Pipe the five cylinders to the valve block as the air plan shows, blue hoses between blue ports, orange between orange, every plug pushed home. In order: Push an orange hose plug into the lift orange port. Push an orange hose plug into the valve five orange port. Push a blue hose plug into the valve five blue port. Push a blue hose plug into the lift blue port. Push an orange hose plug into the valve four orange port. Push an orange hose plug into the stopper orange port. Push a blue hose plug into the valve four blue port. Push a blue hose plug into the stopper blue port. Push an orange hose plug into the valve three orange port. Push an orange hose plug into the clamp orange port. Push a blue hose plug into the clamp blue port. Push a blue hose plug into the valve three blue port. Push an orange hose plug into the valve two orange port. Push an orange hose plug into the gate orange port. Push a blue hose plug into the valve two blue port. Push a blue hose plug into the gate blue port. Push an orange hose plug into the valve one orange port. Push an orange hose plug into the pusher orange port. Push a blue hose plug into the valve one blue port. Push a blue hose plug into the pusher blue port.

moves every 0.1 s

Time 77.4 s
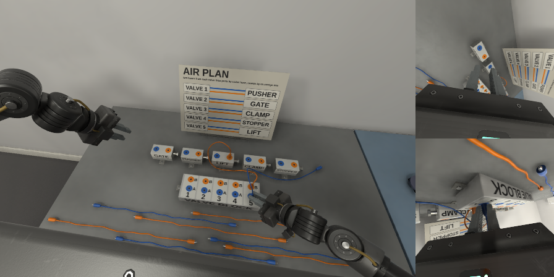C554 R541675313445558560427500432011e627624229 L430629349534586537568450554022e355565292

hold
R500500499
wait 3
R500500500
hold
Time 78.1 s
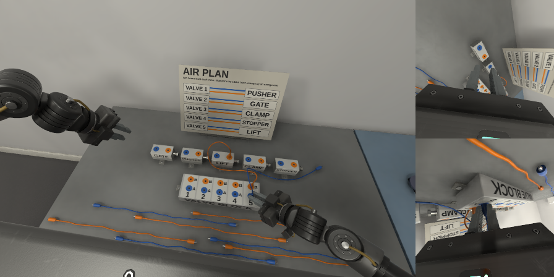C554 R541676314445558560427500432011e627624229 L430629349533586537568450554022e355565292

hold
hold
R500500500500500500514 L501499501
R500500500500500500511 L505491505501502501500
R501499499 L512484511504505502500
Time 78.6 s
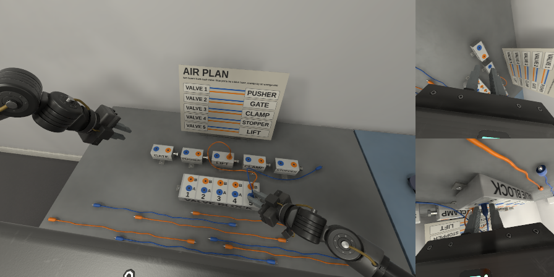C554 R541676314445558560427500432023e627624230 L431628350533586537568450554022e355565293

R506493493 L526488524510513505500
R514485486 L538499536515520508500
R524472477 L546509543517523511500
R532462474500499500500 L547514545518522514500
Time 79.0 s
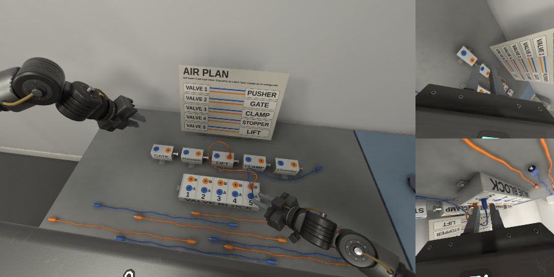C554 R546670308445558560427500432022e633618226 L444626362535583544583451528022e365569305

R540454478500493496500 L547517545519521516500
R544452488500485492500 L546518544519521517500e546518535
R548455505501479486500 L544520543519520519500
R549461516501476481500 L541519543519519520500
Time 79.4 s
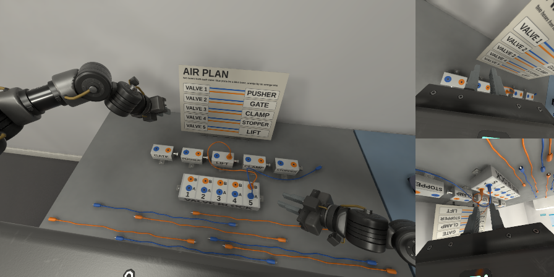C554 R562652303442564551439507421022e650594228 L462633380530578555595469491022e382577320

R551464526503476477500 L536518537518517520500
R551467530505477474500 L529513530516514518500
R550470533507478472500 L520509520512510513500
R549472534509480470500 L513505513508506507500
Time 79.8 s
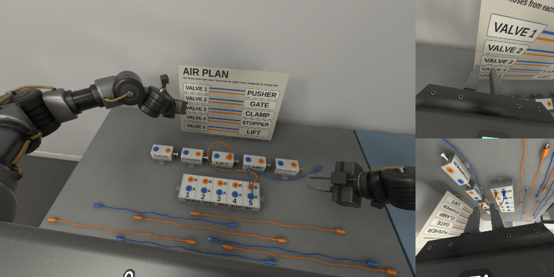C554 R579640312450577540468526409022e655580240 L473638391525573564595494470022e396581326

R543475532511483471500 L506503507
R535480528511487474500
R526485521508492481500 L499501500500500500500
R517490514505495488500
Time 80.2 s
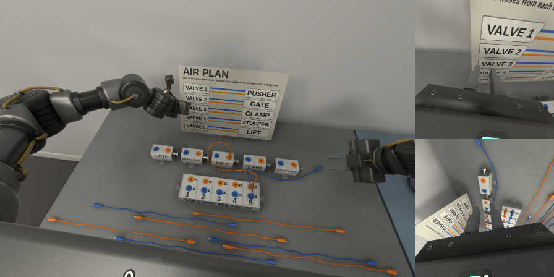C554 R597631325473586544502546411022e655576249 L476640394524571566594500466022e398582327

R509495507503498494500
hold
hold
hold
hold
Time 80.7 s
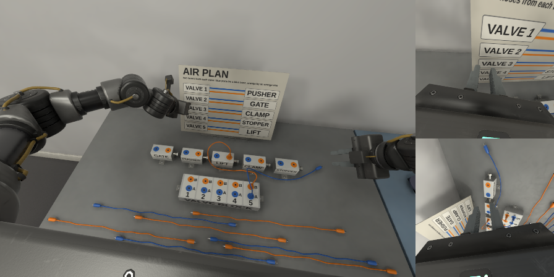C554 R599630327477586545506548412022e655576250 L476640394524571566594500466022e398582327

hold
L500500501
hold
hold
L499499500
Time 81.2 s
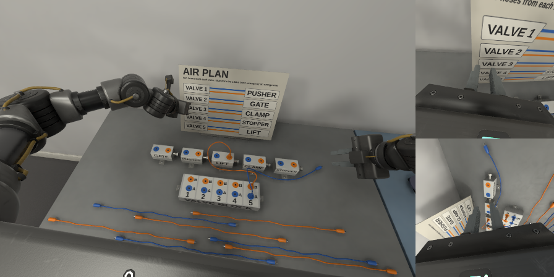C554 R599630327477586545506548412022e655576250 L476640394524571566594500466022e398582327

hold
hold
B499500500
B490500500
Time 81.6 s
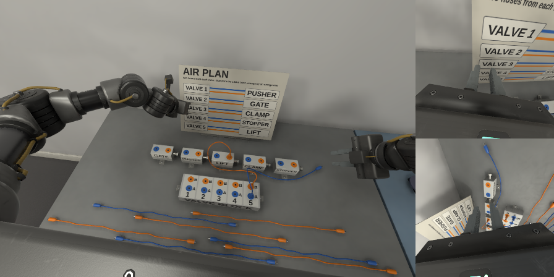C554 R599630327477586545506548412022e655576250 L475640394524571566594500466022e398582327

B475500500
B461500500
B454500500
B457500500
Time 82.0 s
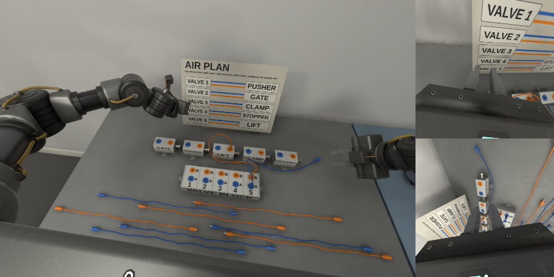C554 R599630327477586545506548412022e655576250 L475640394524571566594500466022e398582326

L500499498 B470500500
B487500499
B498500493
B502500482
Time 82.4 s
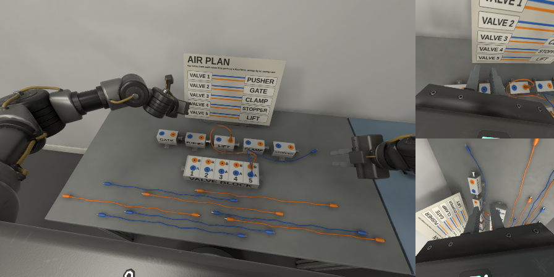C554 R599629327477586546506548413022e655576251 L476639394524571566594500466022e398582327

B501500469
L502496495 B500500457
R502497493 B499500447
B500500438
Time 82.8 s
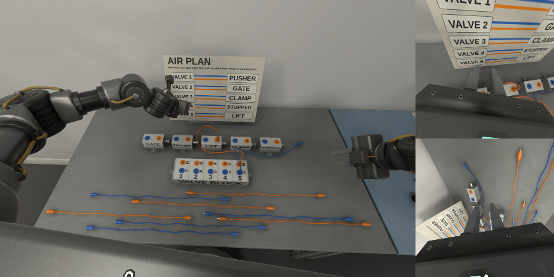C554 R599629327477586546506548413022e655576251 L476639395524571566594500466022e398582328

L501502503 B500500431
B501500425
R500501500 L501500501 B500500420
B500500417
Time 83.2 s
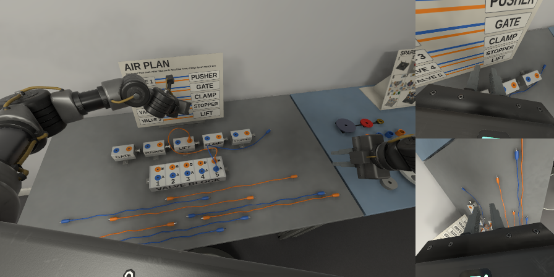C554 R599630326477586545506548412022e655575249 L476640394524571566594500466022e399582326

B500500417
R500499498 B500500417
B500500419
B500500426
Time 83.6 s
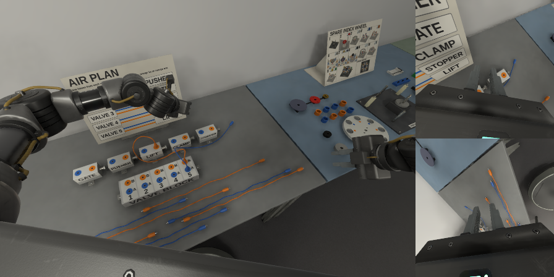C554 R599630326477586545506548412022e655575250 L476640394524571566594500466022e398582327

B500500432
B500500439
R499499500 L499500499 B500500448
B500500459
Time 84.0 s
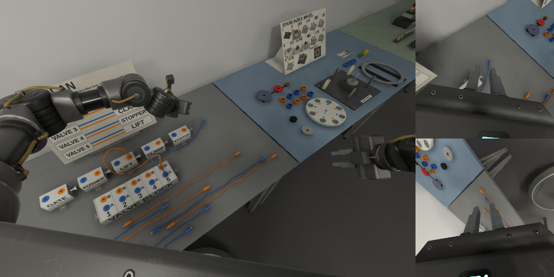C554 R599630326477586546506548412022e655575250 L476640394524571566594500466022e398582327

B500500470
R498500501 L497500500 B500500481
hold
R499500501
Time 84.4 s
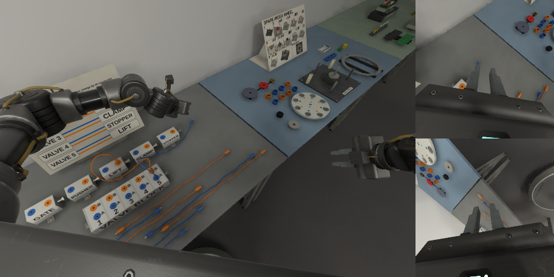C554 R599630327477586545506548412022e655576250 L476640394524571566594500466022e398582327

L499500500
L499500500
R500500500
hold
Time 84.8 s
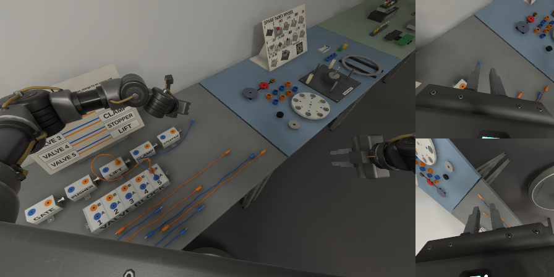C554 R599630327477586545506548412022e655576250 L475640394524571566594500466022e398582327

hold
L499489500499500500500
L498483501498499499500
L497497505497498499500
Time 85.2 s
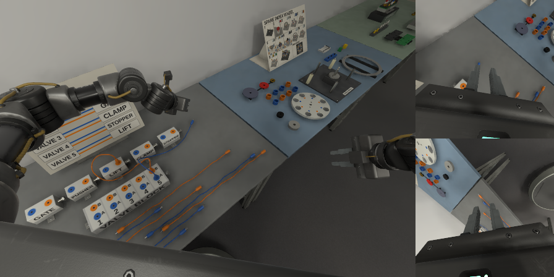C554 R599630327477586545506548412022e655576250 L475636394524572565594498467022e398580328

L496525508497498499500
L497549510499499500500
L498560511502500501500
L500564510503501501500
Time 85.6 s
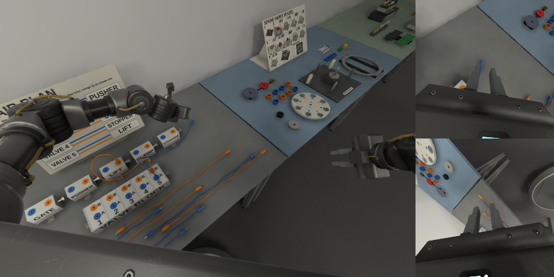C554 R599630327477586545506548412022e655576250 L474655399523573565595499468022e400587326

L502561510503501501500
L502553511
L504545512502500500500
L504531512
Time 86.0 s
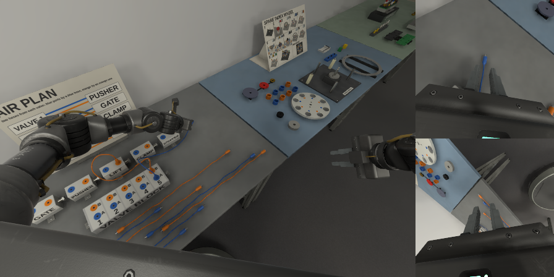C554 R599630327477586545506548412022e655576250 L475675403523571566595499467022e409598324

L503521509
L501509506
hold
hold
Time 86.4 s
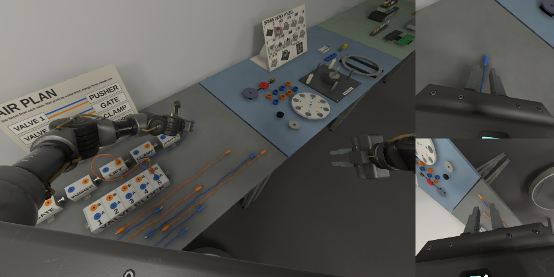C554 R599630327477586545506548412022e655576250 L476679405523571566595500467022e414600324

hold
L500500500
L502501504
L505502512
L507505519
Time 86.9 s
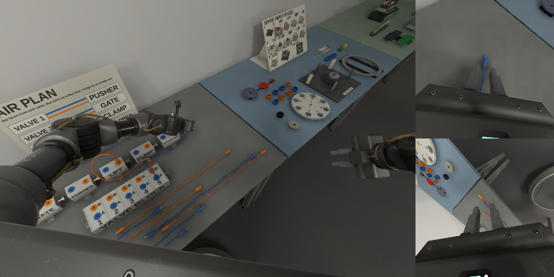C554 R599630327477586545506548412022e655576250 L477679407523571567595500467022e416600324

L508509521
L507512517
L504514510
L501513504
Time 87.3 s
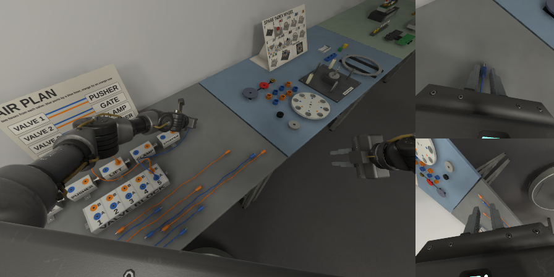C554 R599630327477586545506548412022e654576250 L479684414523571566595499467022e427602325

L500511501
L500506500
hold
hold
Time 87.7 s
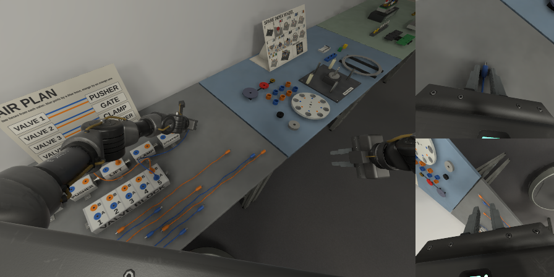C554 R599630327477586545506548412022e655576250 L479687414523571567595500467022e431604325

L500500499500500500478
hold
hold
hold
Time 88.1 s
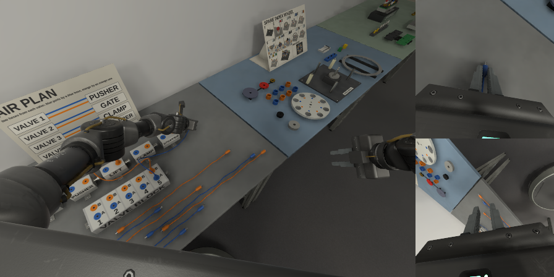C554 R599630327477586545506548412022e655576250 L479687414523571567595500467011e430604325

hold
hold
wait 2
L498485497
L495469491
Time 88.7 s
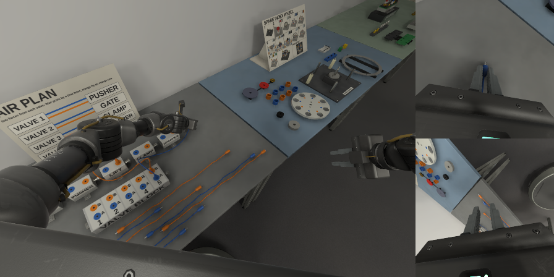C554 R599630327477586545506548412022e654576250 L479683413523571567595500468011e428603325

L487453479497498496500
L480447467493495491500
L472444459490491486500
L469448454488489483500e434477484
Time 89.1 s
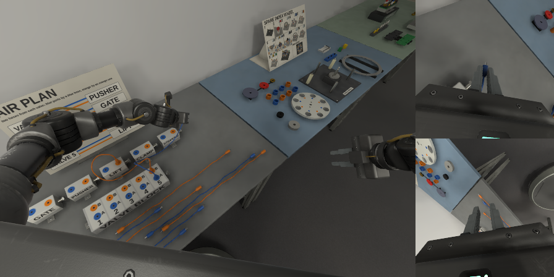C554 R599630327477586545506548412022e655576250 L471663400527573562596485477011e404595323

L466455452485487481500
L464459452483486481500
L461462451482485481500
L459465450481484480500
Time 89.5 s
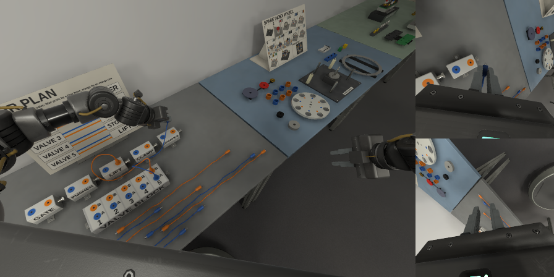C554 R599630327477586545506548412022e655576250 L457647381535578552591458502011e380586314

L456470450479482480500
L455474451478481480500
L453478452477480480500
L452482453475479480500
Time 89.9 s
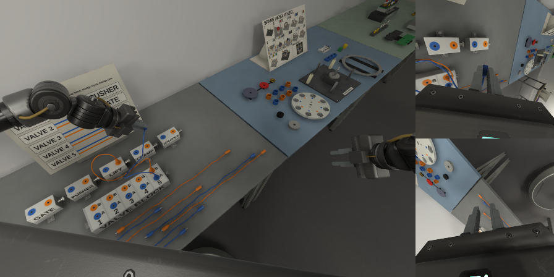C554 R599630327477586545506548412022e655576250 L439637362545580540571441539011e362576298

L450488456474478480500
L450493459472477480500
L449500463471476480500
L450508467470475481500
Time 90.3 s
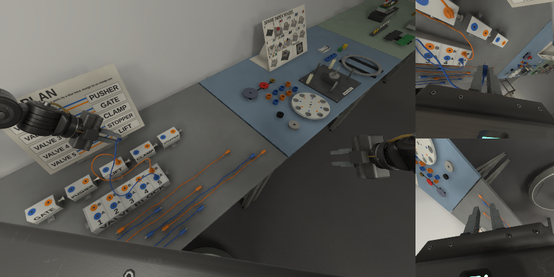C554 R599629327477586545506548412022e655576251 L419635346556579526536448578011e349565280

L451518472469475482500
L454527478468475483500
L458539486469476485500
L463549493471478487500
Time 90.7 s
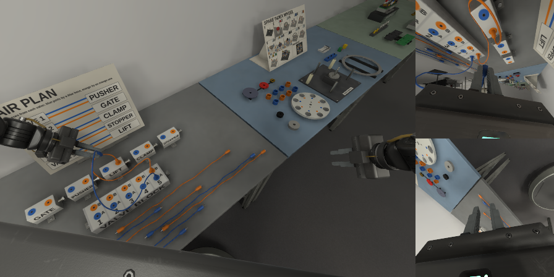C554 R599629327477586545506548412022e655576251 L402647339567573514497483599011e346563273

L473555499479485491500
L482553503487491495500e515531521
L491543503495496498500
L496530503
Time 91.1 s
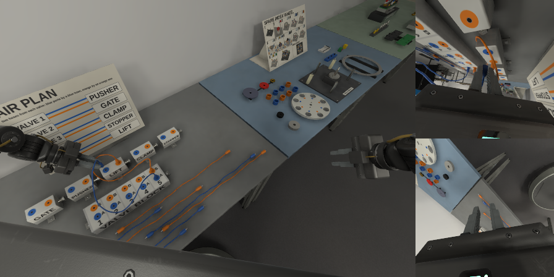C554 R599630327477586545506548412022e655576250 L395666339571570510485500599011e352575280

L499516500500500501500
hold
hold
hold
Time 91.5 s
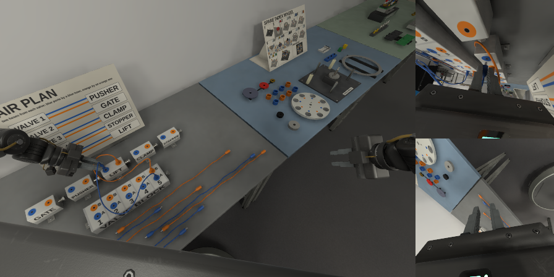C554 R599630327477586545506548412022e655576250 L395669339570570510485500599011e353578281

hold
hold
hold
L501499501
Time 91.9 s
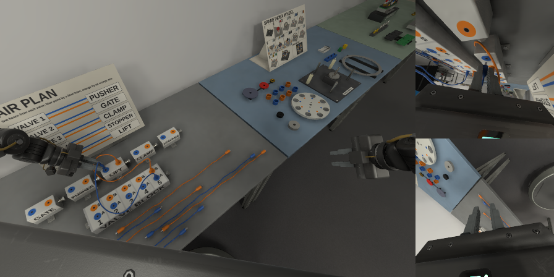C554 R599630327477586545506548412022e655576250 L395669339570570510485500599011e353578281

hold
hold
hold
L500501500
